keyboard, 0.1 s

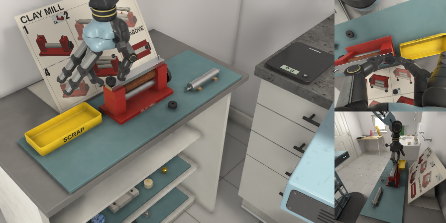R -149 586 865, -1 100 0, -88 -1 -47, 39, tips 0 -32 176, 30 124 157, 0 30 178, -30 125 157. Camera 736, 1 63 77, 100 -1 0

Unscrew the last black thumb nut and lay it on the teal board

> e10
